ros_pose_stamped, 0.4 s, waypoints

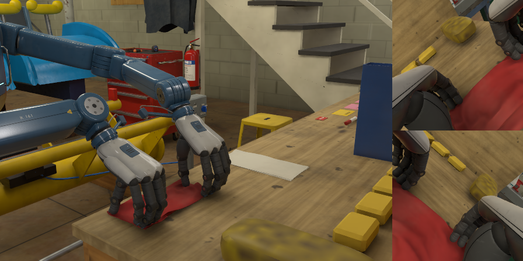R 655 -486 881, 5 -3 -100, 83 -56 6, 85, tips 14 -25 171, 30 81 178, 6 82 177, -18 83 173, -40 86 155. L 796 -335 881, -1 0 -100, -60 80 0, 61, tips 22 -20 177, 29 -102 178, 6 -103 178, -18 -103 173, -40 -110 156. Camera 681 -1382 1345, 10 96 -28, 99 -11 -1
right_pose: {position: {x: 0.6548, y: -0.4860, z: 0.8807}, orientation: {x: 0.883, y: 0.469, z: 0.018, w: 0.024}}
right_gripper: {position: 0.0855}
right_thumb: {thumb_x: 0.0136, thumb_y: -0.0252, thumb_z: 0.1710}
right_index: {index_x: 0.0296, index_y: 0.0813, index_z: 0.1778}
right_middle: {middle_x: 0.0061, middle_y: 0.0818, middle_z: 0.1774}
right_ring: {ring_x: -0.0176, ring_y: 0.0833, ring_z: 0.1727}
right_little: {little_x: -0.0396, little_y: 0.0860, little_z: 0.1552}
left_pose: {position: {x: 0.7961, y: -0.3350, z: 0.8813}, orientation: {x: 0.319, y: -0.948, z: 0.000, w: 0.003}}
left_gripper: {position: 0.0608}
left_thumb: {thumb_x: 0.0222, thumb_y: -0.0205, thumb_z: 0.1766}
left_index: {index_x: 0.0293, index_y: -0.1025, index_z: 0.1782}
left_middle: {middle_x: 0.0057, middle_y: -0.1026, middle_z: 0.1779}
left_ring: {ring_x: -0.0176, ring_y: -0.1031, ring_z: 0.1729}
left_little: {little_x: -0.0404, little_y: -0.1098, little_z: 0.1559}

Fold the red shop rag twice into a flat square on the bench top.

right_pose: {position: {x: 0.6542, y: -0.4860, z: 0.8762}, orientation: {x: 0.883, y: 0.469, z: 0.017, w: 0.024}}
right_gripper: {position: 0.0863}
right_thumb: {thumb_x: 0.0136, thumb_y: -0.0249, thumb_z: 0.1713}
right_index: {index_x: 0.0297, index_y: 0.0826, index_z: 0.1783}
right_middle: {middle_x: 0.0060, middle_y: 0.0829, middle_z: 0.1781}
left_pose: {position: {x: 0.7963, y: -0.3348, z: 0.8797}, orientation: {x: 0.319, y: -0.948, z: -0.017, w: 0.012}}
left_gripper: {position: 0.0611}
left_thumb: {thumb_x: 0.0224, thumb_y: -0.0192, thumb_z: 0.1767}
left_index: {index_x: 0.0304, index_y: -0.1020, index_z: 0.1781}
left_middle: {middle_x: 0.0057, middle_y: -0.1019, middle_z: 0.1777}
left_ring: {ring_x: -0.0176, ring_y: -0.1029, ring_z: 0.1729}
left_little: {little_x: -0.0393, little_y: -0.1055, little_z: 0.1546}
